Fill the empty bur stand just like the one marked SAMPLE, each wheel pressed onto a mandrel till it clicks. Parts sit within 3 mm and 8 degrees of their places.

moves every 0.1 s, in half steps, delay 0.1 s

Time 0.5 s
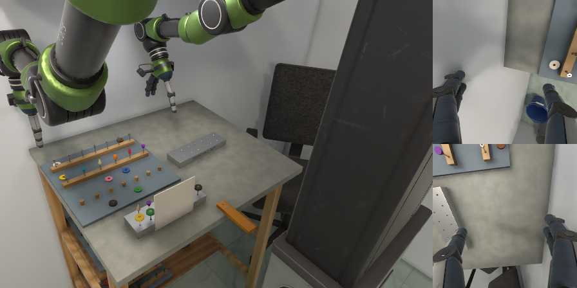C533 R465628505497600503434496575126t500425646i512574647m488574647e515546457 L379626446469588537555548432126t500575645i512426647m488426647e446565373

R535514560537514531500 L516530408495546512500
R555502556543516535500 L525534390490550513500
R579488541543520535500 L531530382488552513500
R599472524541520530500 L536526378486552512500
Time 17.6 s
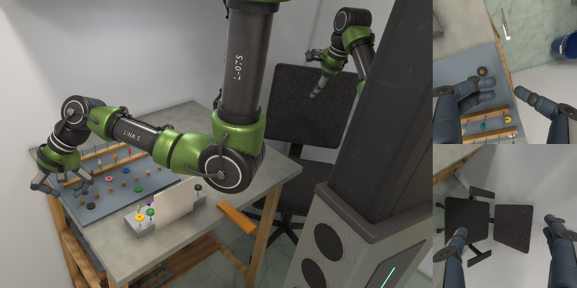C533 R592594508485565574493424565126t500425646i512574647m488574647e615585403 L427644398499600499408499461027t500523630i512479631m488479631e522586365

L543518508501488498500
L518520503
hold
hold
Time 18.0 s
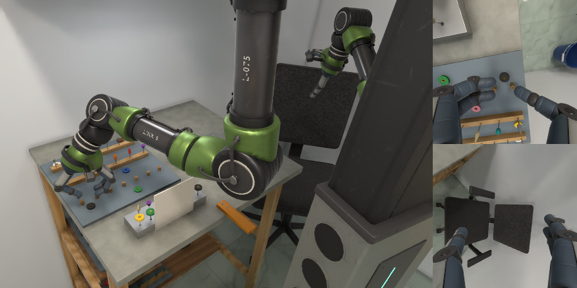C533 R592594508485565574493424565126t500425646i512574647m488574647e615585403 L434647399500600500411500455027t500523630i512479631m488479631e524586363

hold
hold
L502512501
L502526501
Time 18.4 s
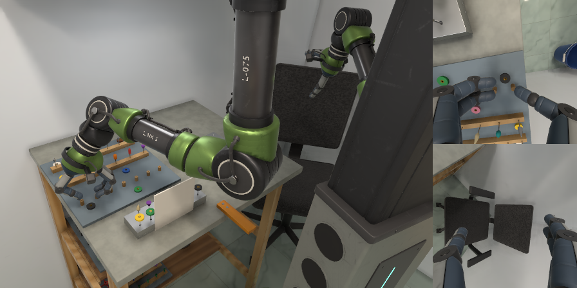C533 R592594508485565574493424565126t500425646i512574647m488574647e615585403 L434647399500600500411500455027t500523630i512479631m488479631e524586363

L501542503
L500548500
L500544500
L501532498
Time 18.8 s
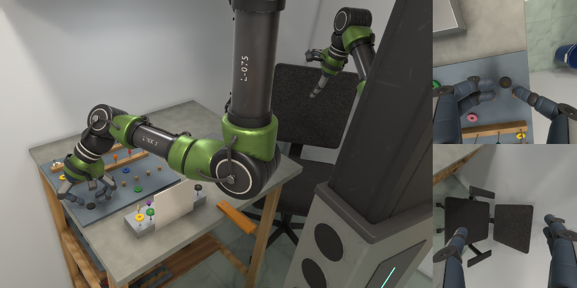C533 R592594508485565574493424565126t500425646i512574647m488574647e615585403 L434654400500600500411500455027t500523630i512479631m488479631e523586364

hold
hold
L503502499
hold
Lt500495500i500505500m500505500
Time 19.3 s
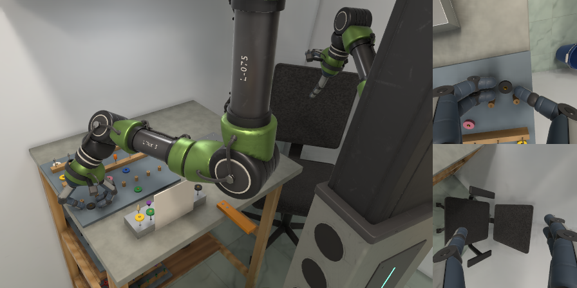C533 R592594508485565574493424565126t500425646i512574647m488574647e615585403 L434656400500600500411500455027t500523629i512479631m488479631e523586364

L501502498
Lt500495500i500505500m500505500
Lt500495500i500505500m500505500
Lt500495500i500505500m500505500
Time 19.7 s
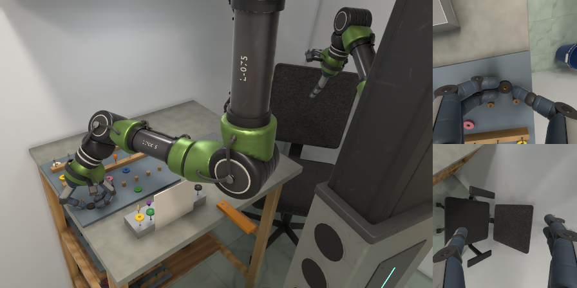C533 R592594508485565574493424565126t500425646i512574647m488574647e615585403 L434656400500600500411500455016t500518629i512485631m488485631e523586364

Lt500495500i500505500m500505500
Lt500501500i500500499m500505500
Lt500497499i500503499m500502499
Lt500491495i500507496m500506496
Lt500486491i500511494m500509494
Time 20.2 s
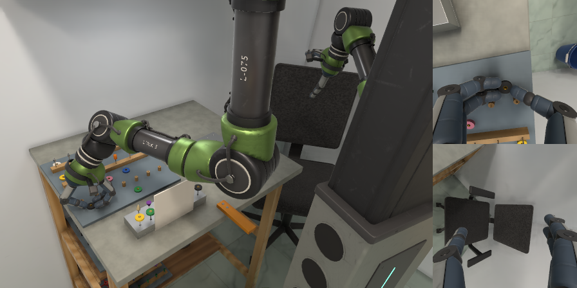C533 R592594508485565574493424565126t500425646i512574647m488574647e615585403 L434656400500600500411500455011t500515629i512486631m488488631e523586364

Lt500486491i500512494m500511494
Lt500487492m500511493
Li500513493
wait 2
L501492498
L502482501500502500500
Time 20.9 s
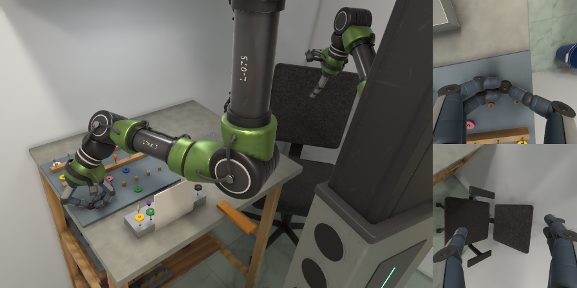C533 R592594508485565574493424565126t500425646i512574647m488574647e615585403 L434656400500600500411500455009t500514628i512486631m488488631e523586364

L494466515500508500500t500488493i500512494m500510494
L485456536500516500500t500491495i500510495m500508495
L472454566500528500500
L460454589500538500500
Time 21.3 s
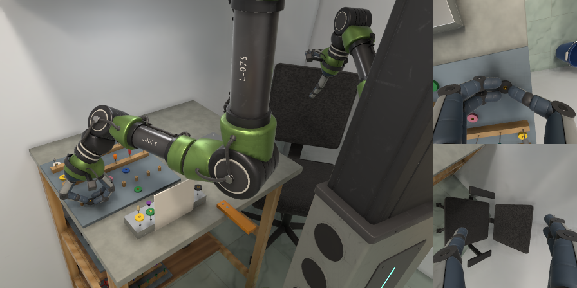C533 R592594508485565574493424565126t500425646i512574647m488574647e615585403 L433651403500600500409500459009t500514628i512486631m488488631e520586365

L451456605500544500500
L450458611500548500500
L449458613500548500500
L450456614503550499500
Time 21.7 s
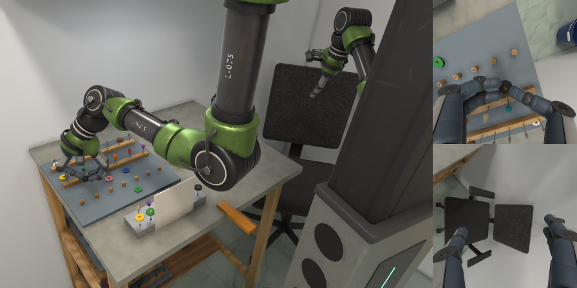C533 R592594508485565574493424565126t500425646i512574647m488574647e615585403 L425645419500600499402500482009t500514628i512486631m488488631e510586372

L450456614503550499500
L453456611503548499500t500490494
L458466600502544501500t500488493i500511494m500510494
L465478583502536501500t500490494i500510495m500508495
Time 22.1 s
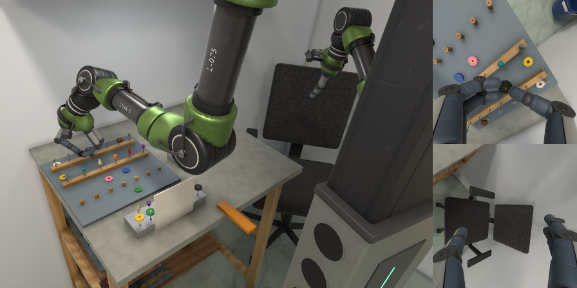C533 R592594508485565574493424565126t500425646i512574647m488574647e615585403 L417638438500600500400500510009t500514628i512486631m488488631e499585382

L477496555502524501500
L487510530t500491495
L496512509
hold
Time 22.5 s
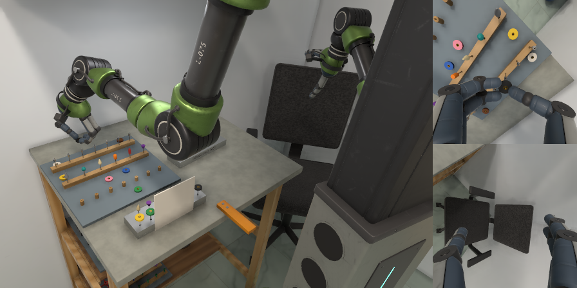C533 R592594508485565574493424565126t500425646i512574647m488574647e615585403 L413638447500600500403500523009t500514628i512486631m488488631e495583386

L501502498
hold
hold
hold
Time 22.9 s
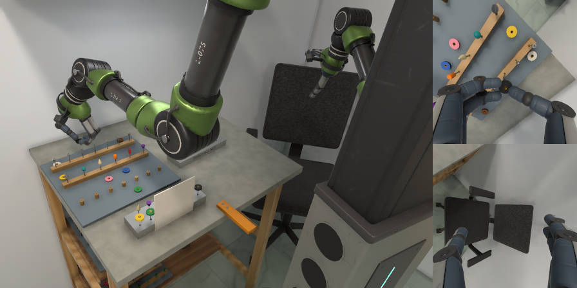C533 R592594508485565574493424565126t500425646i512574647m488574647e615585403 L413639447500600500403500523009t500514628i512486631m488489631e495583386

hold
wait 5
L504508498
L504518498
L504530498
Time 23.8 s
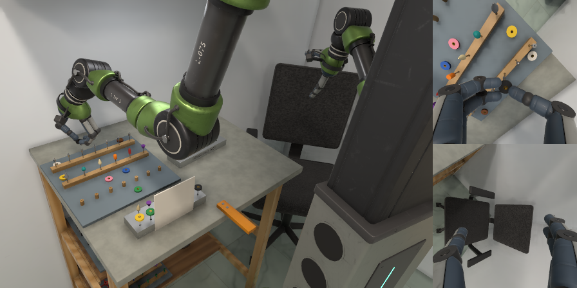C533 R592594508485565574493424565126t500425646i512574647m488574647e615585403 L413640447500600500403500523009t500514628i512486631m488489631e495583385

L504534498t500490494i500509495m500507496
L503530499
L503524499
L501516498
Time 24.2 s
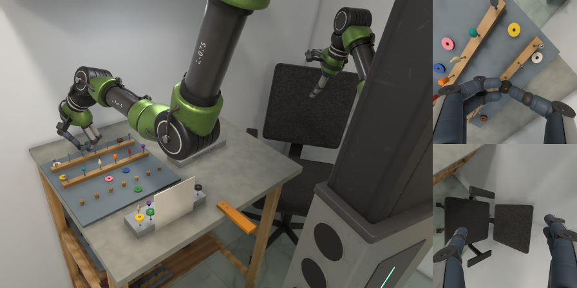C533 R592594508485565574493424565126t500425646i512574647m488574647e615585403 L413645447500600500403500523009t500514628i512486631m488488631e495583386

L501512498
L501508498
Lt500489494i500510495
Lt500488492i500511494m500509495
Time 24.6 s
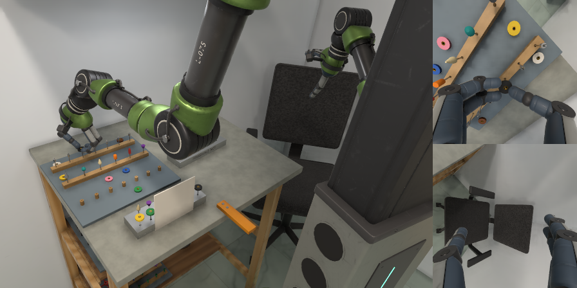C533 R592594508485565574493424565126t500425646i512574647m488574647e615585403 L413646447499600500403499523009t500514628i512486631m488488631e495583386

Lt500487491i500512493
Lt500486491i500513493m500510494
hold
hold
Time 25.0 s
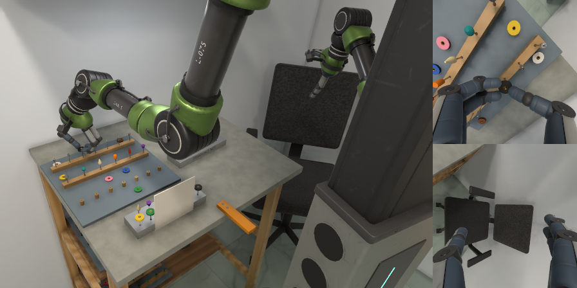C533 R592594508485565574493424565126t500425646i512574647m488574647e615585403 L413646447499600500403499523009t500514628i512486631m488488631e495583386

L504496498
L504484498
L507460497
L513436499t500488493i500512494m500510495
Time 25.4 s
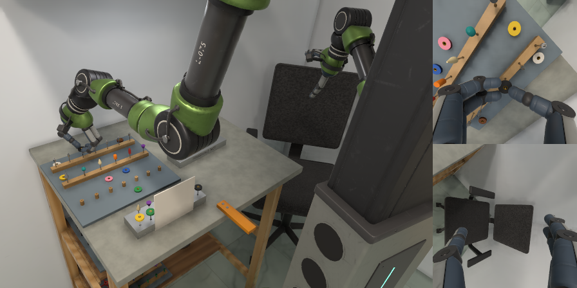C533 R592594508485565574493424565126t500425646i512574647m488574647e615585403 L413644447500600500403500523009t500514628i512486631m488488631e495584385

L541426507t500491495i500510495m500507496
L573430514
L603450520t500490494i500510494m500508496
L622472524t500488493i500511493m500509495
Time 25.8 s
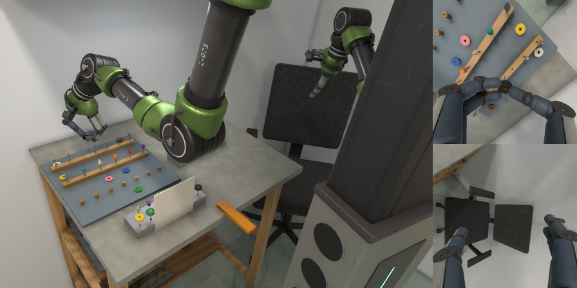C533 R592594508485565574493424565126t500425646i512574647m488574647e615585403 L422633449499600500403499523009t500514628i512486631m488488631e500585383

L631488525t500487492i500513493m500510494
L635494526t500486491i500513492
L635496526
L635496526499500497500
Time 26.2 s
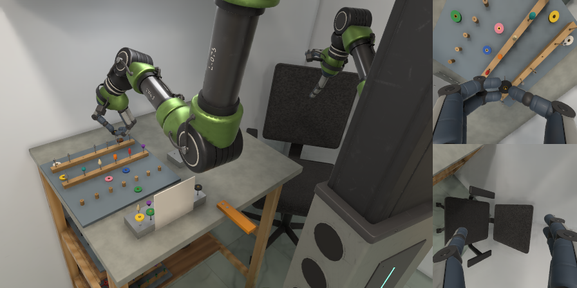C533 R592594508485565574493424565126t500425646i512574647m488574647e615585403 L443632453499600500403499523009t500514628i512486631m488488631e508586377

L635498526
L635498526
L631498525
L625500523
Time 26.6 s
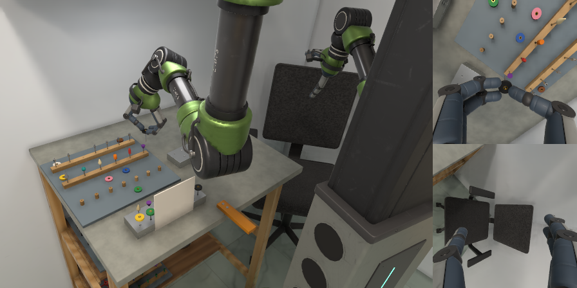C533 R592594508485565574493424565126t500425646i512574647m488574647e615585403 L465632458499600500403499523009t500514628i512486631m488488631e512586373

L604514519
L579530513
L548538509
L524534504t500490494i500511494m500508496
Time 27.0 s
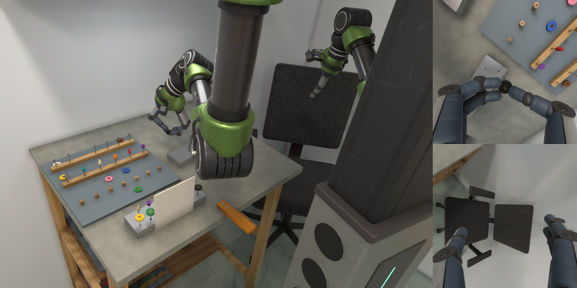C533 R592594508485565574493424565126t500425646i512574647m488574647e615585403 L479635460500600500403500523009t500514628i512486631m488488631e513587372

L509522501t500491495i500510495m500507496
hold
hold
hold
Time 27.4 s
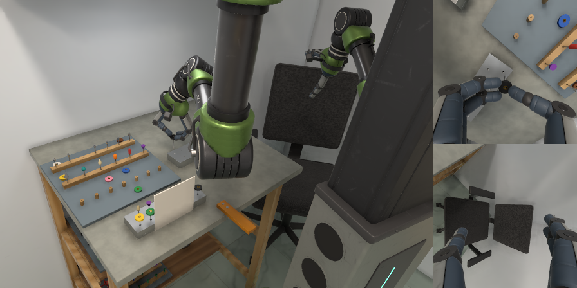C533 R592594508485565574493424565126t500425646i512574647m488574647e615585403 L480638461500600500403500523009t500514628i512486631m488488631e513586372

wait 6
L503506495
L505512493
L506518492
L503518492
